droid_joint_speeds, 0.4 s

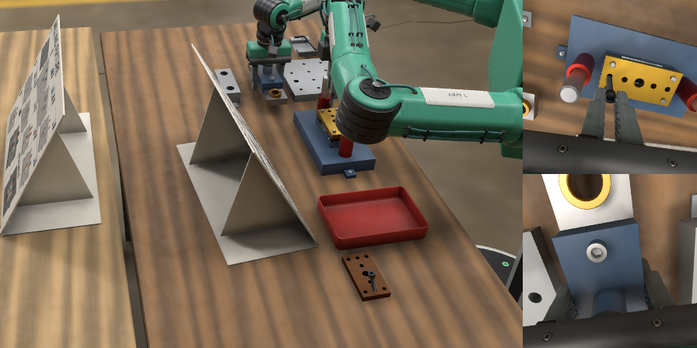R joints 91 26 -96 76 -88 85 -64, 701 -142 29, 0 1 -100, 92 39 1, 56. L joints 96 22 -84 104 97 -96 109, 523 20 142, 0 0 -100, -45 89 0, 11. Torso joints 524. Camera 508 1461 958, 9 -79 -61, -99 -16 5

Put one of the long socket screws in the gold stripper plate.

[0.00, 0.00, 0.00, 0.00, 0.00, 0.00, 0.00, 0.58, -0.06, 0.01, -0.04, 0.03, -0.07, 0.04, 0.01, 1.00, 0.000]
